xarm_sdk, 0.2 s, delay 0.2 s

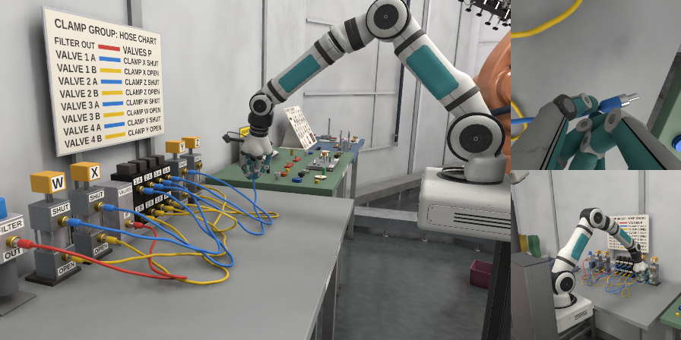R 683 -61 101, 22 -20 -95, -52 -85 5, 16, tips 0 -10 147, -20 6 93, 17 23 146, -6 8 147, 13 4 124. Base. Camera 160 1069 393, 40 -89 -22, -91 -41 1
arm.set_servo_cartesian([683.1, -60.9, 101.1, 176.9, -17.1, -30.6])
arm.set_gripper_position(86)
arm.move_thumb(0.0, -9.6, 147.1)
arm.move_index(-20.0, 6.3, 93.2)
arm.move_middle(16.7, 23.4, 146.3)
arm.move_ring(-5.5, 8.1, 146.8)
arm.move_little(12.6, 3.9, 123.6)
base.move(0.0, 0.0, 0.0)

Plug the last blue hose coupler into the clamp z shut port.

arm.set_servo_cartesian([698.6, -57.4, 112.1, 176.9, -17.7, -20.3])
arm.set_gripper_position(7)
arm.move_thumb(0.0, -6.0, 145.1)
arm.move_index(-20.0, 6.2, 93.4)
arm.move_middle(16.6, 23.1, 146.3)
arm.move_ring(-3.9, 5.1, 145.2)
arm.move_little(13.0, 4.6, 122.2)
base.move(-0.1, 0.0, 0.0)
